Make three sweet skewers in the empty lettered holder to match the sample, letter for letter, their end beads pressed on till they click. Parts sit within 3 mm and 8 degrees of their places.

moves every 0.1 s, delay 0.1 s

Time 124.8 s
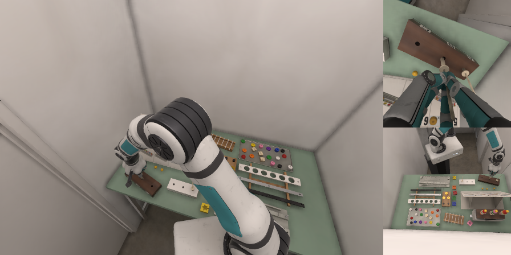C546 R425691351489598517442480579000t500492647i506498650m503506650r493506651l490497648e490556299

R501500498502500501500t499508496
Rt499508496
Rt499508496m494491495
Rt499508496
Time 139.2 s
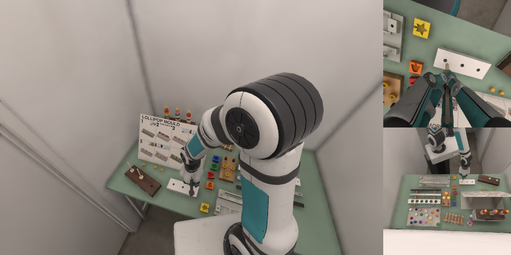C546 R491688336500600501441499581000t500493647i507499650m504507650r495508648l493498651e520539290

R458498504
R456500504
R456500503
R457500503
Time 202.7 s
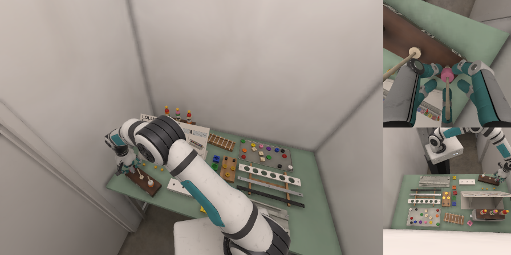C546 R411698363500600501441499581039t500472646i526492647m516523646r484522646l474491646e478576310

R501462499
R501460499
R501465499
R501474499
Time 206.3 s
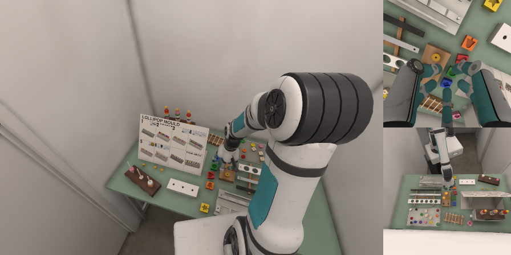C546 R544682358499600500431499572039t500472646i526492647m516523646r484522646l474491646e540541297

R553508521501499499500
R552508521500498499500
R551509521500498499500
R551510520
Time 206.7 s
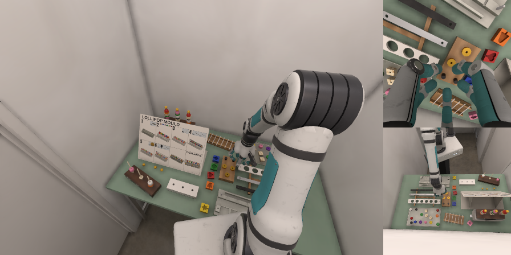C546 R566686367499600500430499571039t500472646i526492647m516523646r484522646l474491646e550546306

R551509520501499499500
R551509521501498499500
R551509521
R551509521500499499500
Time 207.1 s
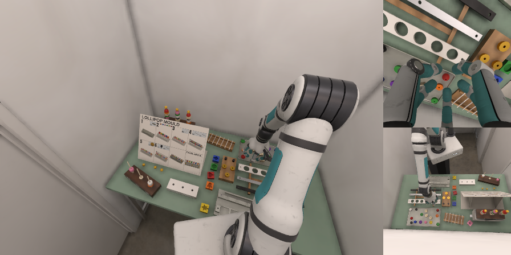C546 R587691376499600500428499569039t500472646i526492647m516523646r484522646l474491646e560554314

R550508520500499499500
R548508519501498499500
R545509518
R540512516
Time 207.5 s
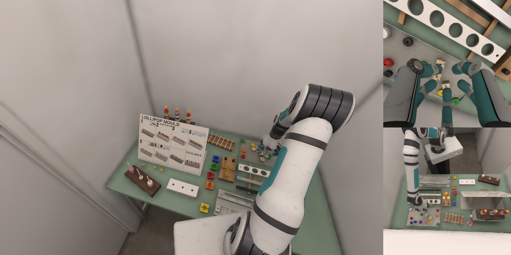C546 R609695384499600500427499568039t500472646i526492647m516523646r484522646l474491646e571564321

R530518513500499499500
R521524510
R512527506
R504527503
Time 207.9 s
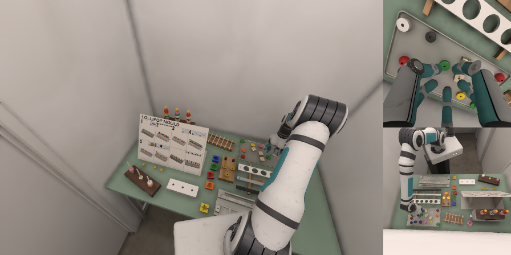C546 R621704390500600500426500567039t500472646i526492647m516523646r484522646l474491646e578576326

R500524501
R499520500
R499516500
R499513499
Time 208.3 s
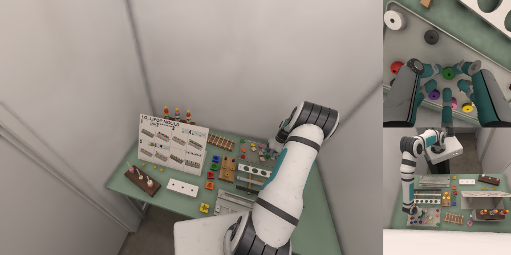C546 R622714391500600500426500567039t500472646i526492647m516523646r484522646l474491646e580582329

R499509499
R499505499
R500502499
hold
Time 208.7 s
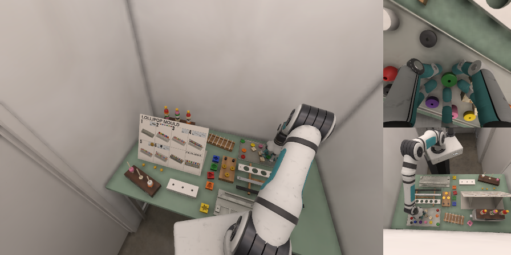C546 R622718391500600500426500567039t500472646i526492646m516523646r484522646l474491646e581584330

Ri501499500
hold
R499499500t500501500i499500500r501499500
R498499500t500504500i496501500m498497500r503497500l504501500
R498499500
R498499499t500504500i496501500m498497500r503497500
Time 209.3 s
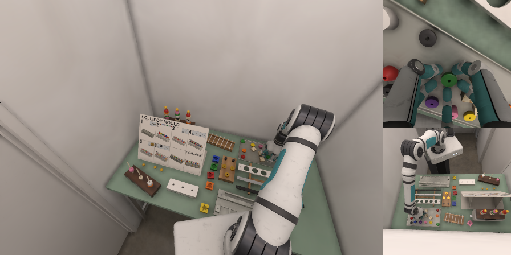C546 R621718391500600500426500567034t500475646i523493646m515521646r486520646l476492646e580584330

Rt500504500i496501500m498497500r502496500l504501500
Rt500504500i496501500m498497500r502496500l504501500
Rt500504500i498501500m498497500r501498500l504501500
Rt500504500i501500500m497496500r500501500l504502500
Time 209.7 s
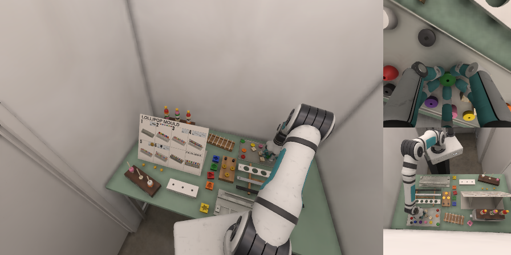C546 R621718391500600500426500567027t500479647i521493647m513519647r487518647l480493646e580584330

Rt500499500m501500500l504502500
Rt500503499i495502498m497496498r504495498l503501498
R499497499t500507496i489504495m494491494r507490495l509503495
R499493499t500510495i485505493m491488493r509488493l511504493
R499486499t500507496i489504495m493491495r507491495l509503495
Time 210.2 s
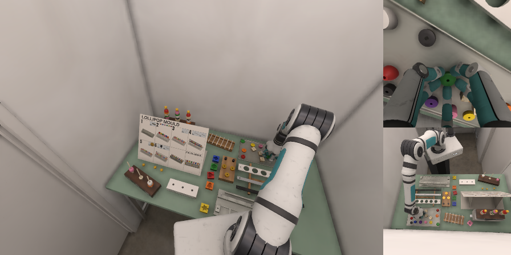C546 R621717391500600500426500567025t500480646i520493646m513518646r488517647l481494646e580583330

R499481499i490503495
R498474497r507491495
R495469493t500507497m493491495l509503495
R488466489500501500500i489504495m493491494r507491494
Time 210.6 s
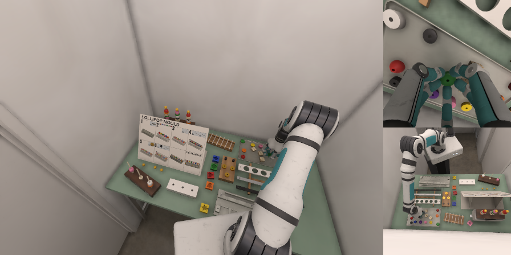C546 R620708390500600500426500567025t500481646i520494646m513517646r488517646l482494646e577575326

R479467487500502500500m493490494l510503495
R466472484t500508496i489504494r508490494
R456480481500501501500i488504494r508490494l511504494
R451485480500501501500t500509495i487504493m492489493r508489493l512504494
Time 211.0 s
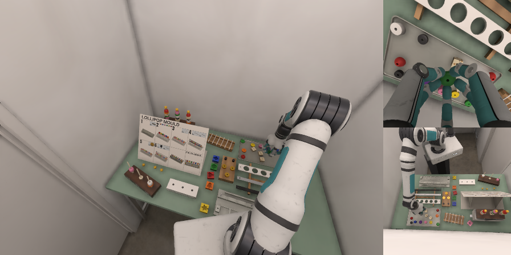C546 R609696385501600501427500568024t500480646i520494646m512517646r488516646l482493646e569562320

R450487480t500510495i486504493m491488493r509489493l513505493
R449487480499502500500i486504492
R450487480
R450487480500501501500
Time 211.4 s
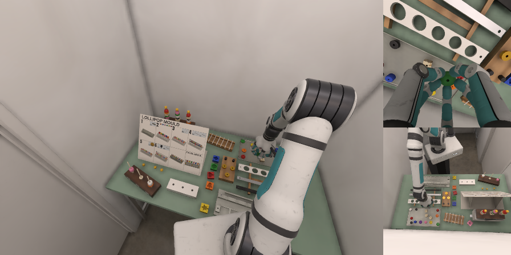C546 R588690377501600500429500570024t500481646i519493646m512517646r488516646l482494646e557552312

R450487480500501501500
R450487480500502501500
R450487480
R450488480499501501500
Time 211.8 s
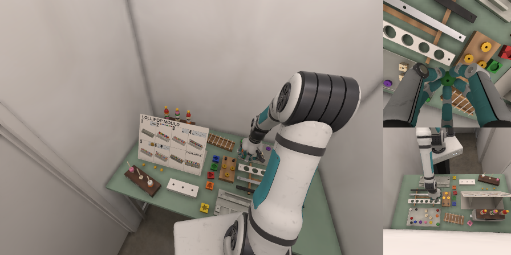C546 R566685369500600501430500572024t500481646i519493646m512517646r488517646l482494646e547544303

R450489480499501501500
R450489480500502501500
R450490480
R450490480500501501500
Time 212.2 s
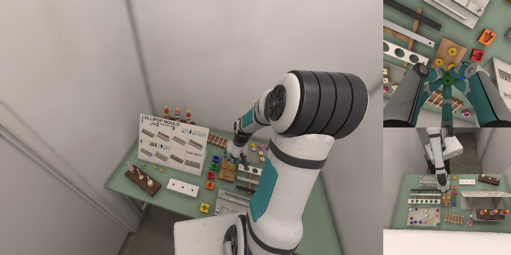C546 R545681360500600501432500573024t500481646i519493646m512517646r488517646l482494646e538539293

R451490480499501501500
R451490480499502501500
R450491481
R449491484500501501500
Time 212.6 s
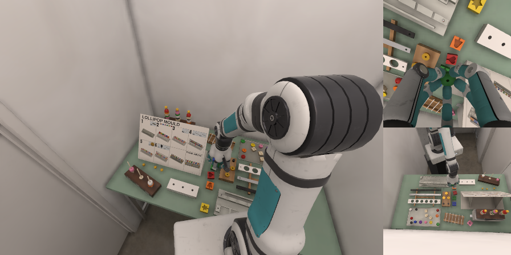C546 R523677352501600501434500575024t500481646i519493646m512517646r488517646l482494646e533537285

R449492486500501501500
R448493489499501501500
R447493493499501501500
R446494498500502501500i487505493m491488492r509488492l513504493
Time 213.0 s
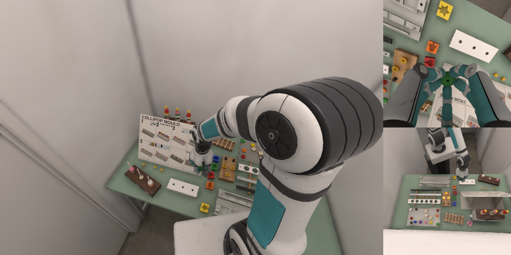C546 R501674347501600500435500576024t500481646i519493646m512517646r488517646l482494646e528537283

R445496501
R445498505500501501500
R446499508499501501500
R446499511499502501500
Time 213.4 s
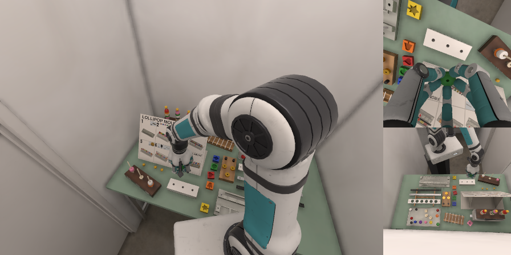C546 R477672348501600501436500577023t500481646i519494646m512517646r488516646l482493646e519540289

R446498512
R447499512500501501500
R447500511501501501500
R447500511501501501500
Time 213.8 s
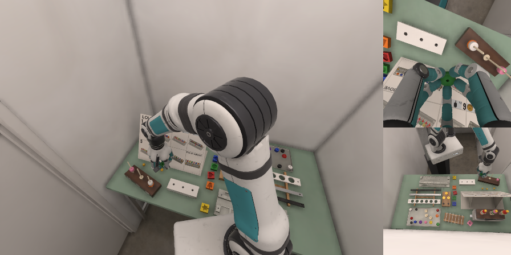C546 R454672353501600500438501579023t500481646i519494646m512517646r488516646l482493646e506546296

R447499511500501501500
R448498511500502501500
R449498510
R454499509
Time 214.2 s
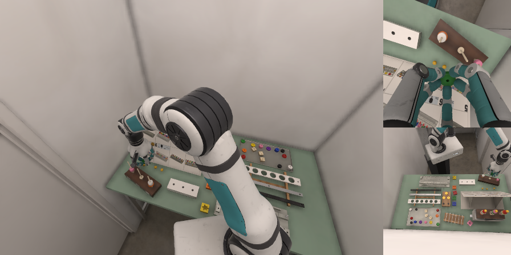C546 R431672358501600500440501580023t500481646i519494646m512517646r488516646l482493646e494555302

R460499508500501501500
R468499507
R475499506
R484499504501501501500
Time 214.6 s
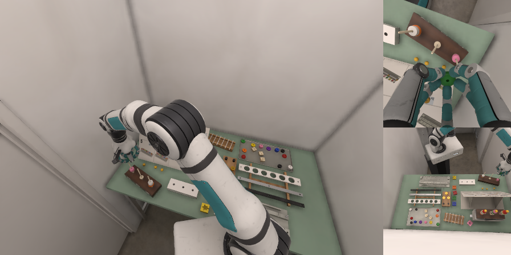C546 R413672362501600500441501581023t500481646i519494646m512517646r488516646l482493646e485564305

R490498502
R496498500
hold
Rr508488493l512506493
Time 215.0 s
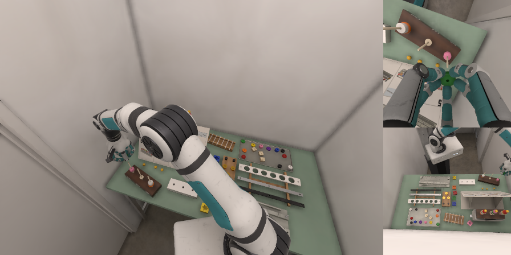C546 R410672363500600501442500581023t500481646i519494646m512517646r488516646l482493646e484566306

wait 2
R502501499
R502504499
R502508498
R501511497
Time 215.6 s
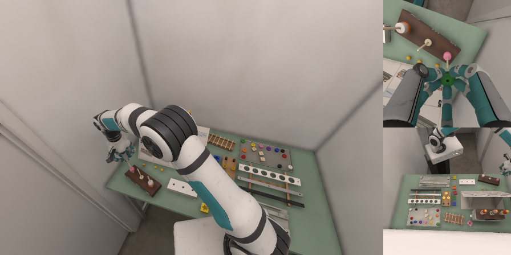C546 R411674363500600501442500581023t500481646i519494646m512517646r488516646l482494646e483566306

R501513497
R502512498
R502510499
R501508500
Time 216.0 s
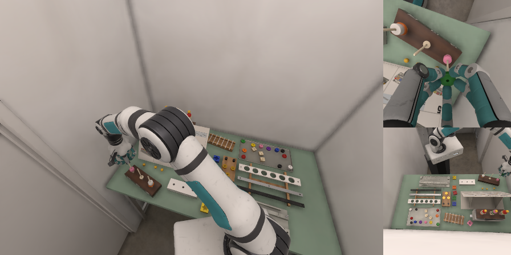C546 R411679362500600500442500581023t500481646i519494646m512517646r488516646l482494646e482568307

R501506499
R501504499
R501503499
hold
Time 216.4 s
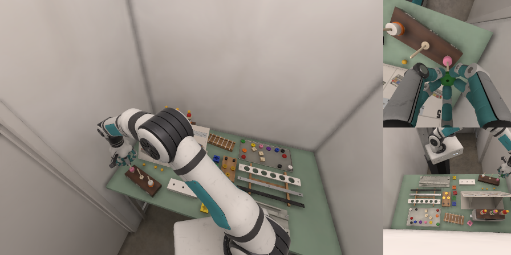C546 R411682362500600500442500581023t500481646i519494646m512517646r488516646l482494646e481570308

hold
R502499499
hold
hold
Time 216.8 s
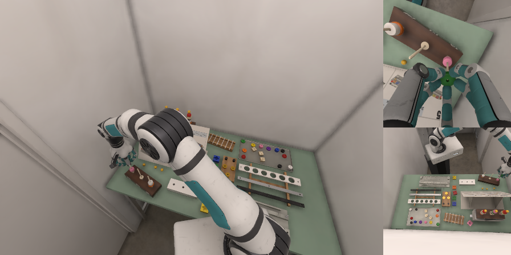C546 R411683362500600501442500581023t500481646i519494646m512517646r488516646l482494646e481570308

R501501499
R500505499
R500511499
R501515499
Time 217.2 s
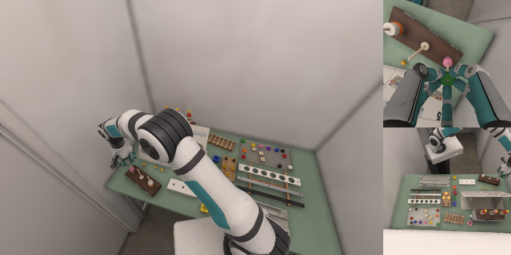C546 R410685362500600501442500581023t500481646i519494646m512517646r488516646l482494646e480571308

R502519499
R501520500
R501518500
R502515499
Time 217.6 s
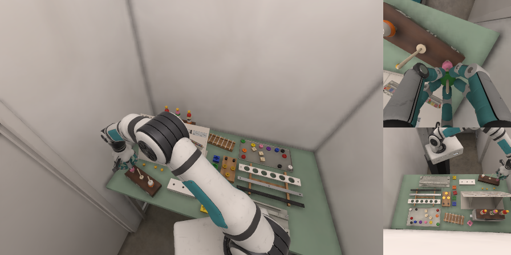C546 R410693363500600500442500581023t500481646i519494646m512517646r488516646l482494646e478575310

R502512499
R502510499
R501506500
R501503499
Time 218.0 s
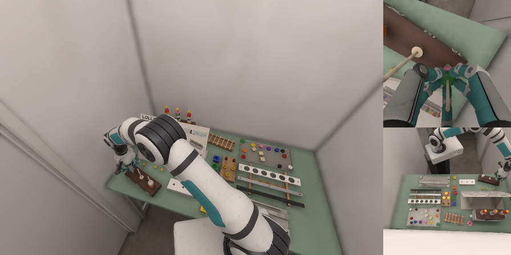C546 R411699363500600500442500581023t500481646i519494646m512517646r488516646l482494646e477578311

hold
R501499499
hold
hold
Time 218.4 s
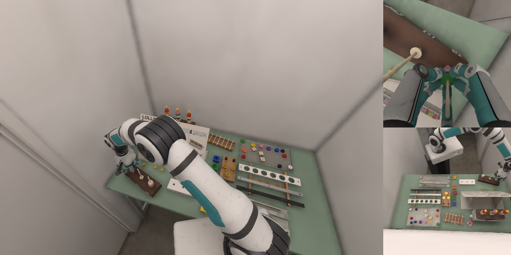C546 R411699363500600501442500581023t500481646i519494646m512517646r488516646l482494646e477578311

Rt500507497i491504496m493491495r507491495l510504495
Rt500502499i497501499m497497498r502497498l503501498
Rt500499500i501500500m500501500r499500500l499500500
Rr499500500
Rt500499500m501500500r500501500l499500500
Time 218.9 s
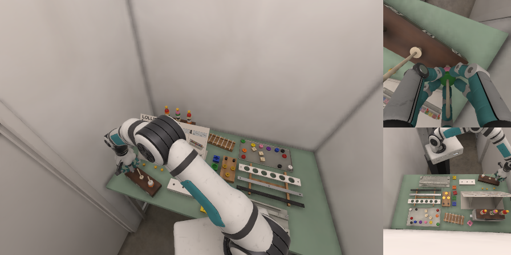C546 R411699363500600501442500581026t500480646i520493646m513518646r487517647l481493646e477578311

Ri501500500m501500500
Rt500497500i503499500m502502500r499502500l497499500
Rt500494500i505498500m503504500r497504500l495499500
Rm503504500
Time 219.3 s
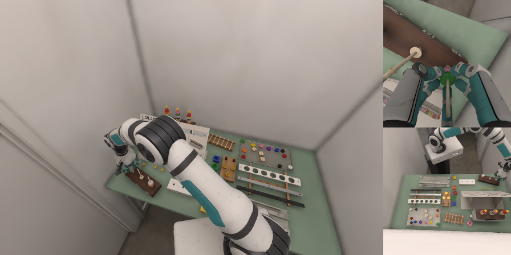C546 R411699363500600501442500581029t500478646i522493646m514519646r486519647l479492646e477578311

Ri503499500m502502500
Rm500501500
R501496499
R501492499l499500500
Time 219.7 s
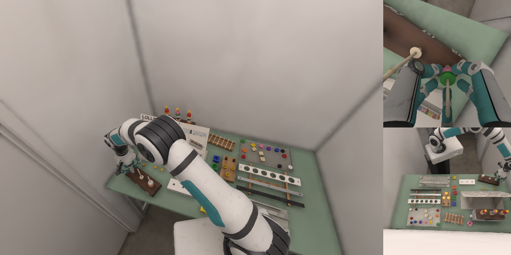C546 R411699363500600501442500581038t500473646i525491646m516522646r484522647l475492646e477578311

R501486498
R501481498
R501474499
R501469500
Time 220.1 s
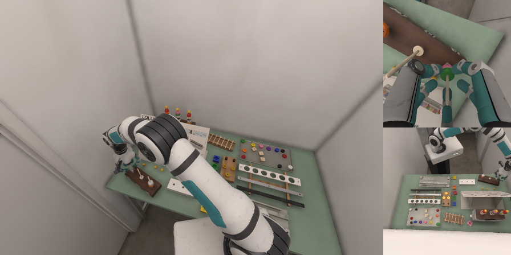C546 R411693362500600501442500581038t500473646i525491646m516522646r484522647l475492646e479574309

R501465500
R502466499
R502474498
R501483499
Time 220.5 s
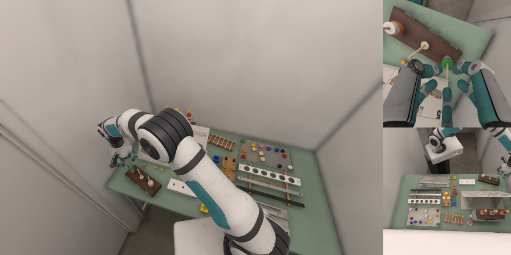C546 R411679363500600501442499581038t500473646i525491646m516522646r484522647l475492646e482568307

R501491499
hold
hold
R501499499
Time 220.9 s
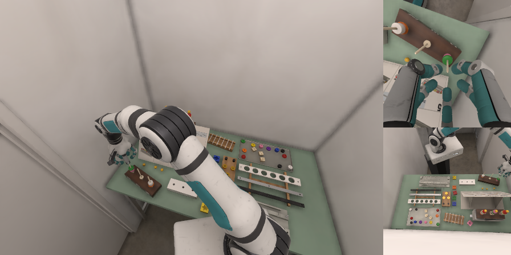C546 R411677362500600501442500581038t500473646i525491646m516522646r484522647l475492646e483567306

R502499499t500501500i499501500m499499500r501498500l501500500
R505499498m499498500r502498499
R511499497t500504498i493502497m496494497r505494496l506502497
R519498496t500502500i498501500m499498500r501499500l502501500
R527498494500501500500t500502500i496501499m498497499r502497499l503501499
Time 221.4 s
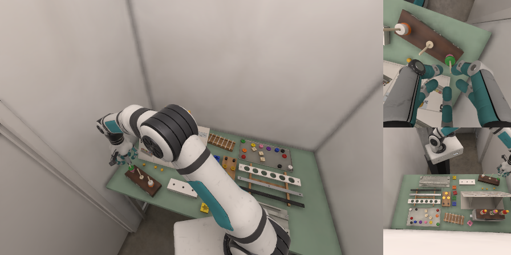C546 R415677361500600501441500581029t500476645i522493645m513519645r487518645l478493645e485564306

R536498492500502500500t500505498i493502497m496494497r504494497l507502497
R543498490500502500500t500499501i502499501m501501501r499501501l498499501
R548498488500502500500i503499502l498499502
R552498487500502500500
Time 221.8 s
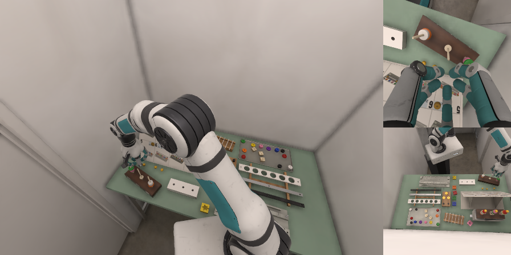C546 R432676358500600501444499583028t500477646i521493645m513518646r487518645l479493645e495555302

R554498487500502500500
R554498488500502500500
R553499488500502499500
R552499488499502499500
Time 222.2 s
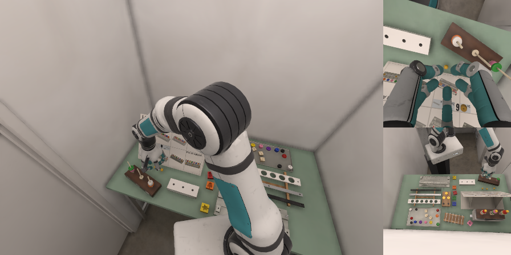C546 R454676353499600501446499584032t500475647i523492647m514520647r486520646l477492647e507546296

R553499487499502500500
R554499487500503500500
R554500489
R554500491500502499500
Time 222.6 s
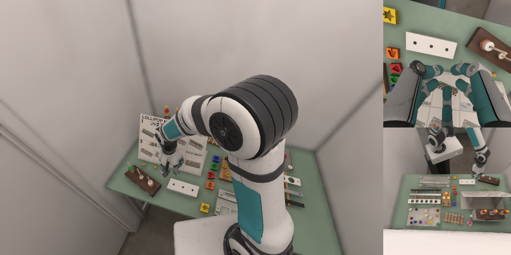C546 R477676348499600501449499586032t500475647i523492647m514520647r486520646l477492647e519540290

R554501493500502499500
R554501496500502499500
R555502500500503499500
R555503504
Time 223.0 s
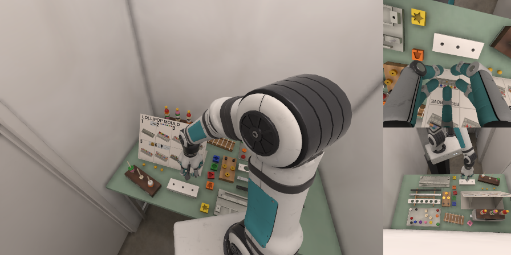C546 R499677346499600500452499588032t500475647i523492647m514520647r486520646l477492647e528537285

R554504508500502499500
R553505511500502499500
R552506515500502499500
R552507517500502499500
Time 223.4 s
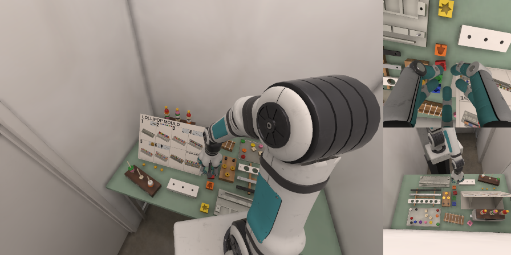C546 R522679350499600500455500589032t500475647i523492647m514520647r486520646l477492647e533537287

R551507519500503499500
R551507519
R551506518501502499500
R552506516501502499500
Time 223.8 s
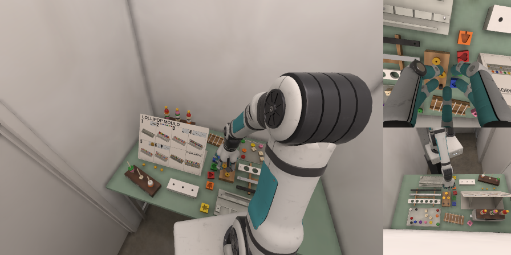C546 R543683357499600500458500591032t500475647i523492647m514520647r486520646l477492647e539540295

R553506515500502499500
R553507514500502499500
R553507513500502499500
R554507512501503499500
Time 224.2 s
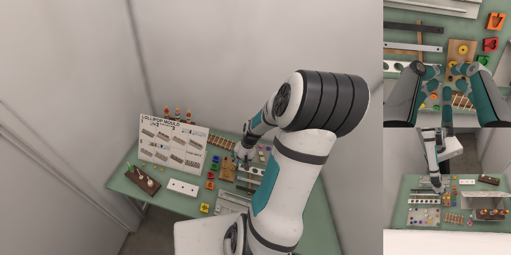C546 R565686363499600500460500592032t500475647i523492647m514520647r486520646l477492647e548544302

R555507510
R555507509500502499500
R554507508500502499500
R554507508500502499500
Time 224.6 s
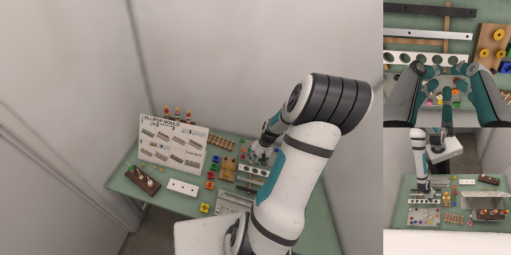C546 R588689367499600500464500593032t500475647i523492647m514520647r486520646l477492647e559549308

R553507507500502499500
R552507507500503499500
R551507507
R550507506501502499500
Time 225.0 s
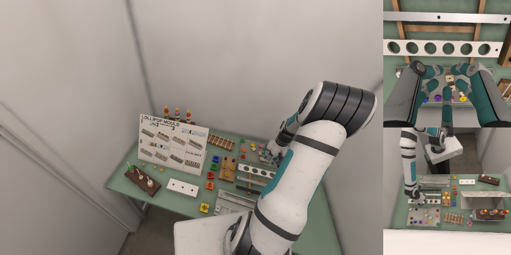C546 R611692370499600500467500594032t500475647i523492647m514520647r486520646l477492647e570557312

R546508506501502499500
R540511505500502500500
R530518505
R520525505500501499500
